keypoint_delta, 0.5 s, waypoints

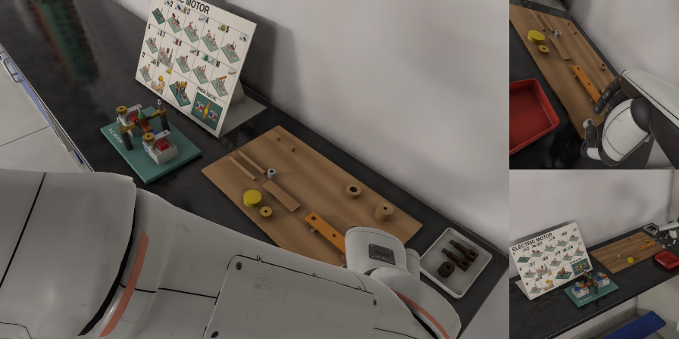R 159 578 262, 2 100 7, 33 -7 94, 13, tips 24 42 155, 24 91 156, 9 62 105, -14 57 93, -30 56 84. Base. Camera 606, -1 73 69, 100 1 0

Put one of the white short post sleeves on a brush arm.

R500521501500500498501501498t500501500i500499500m500500500r500500501l501499499 B500500500
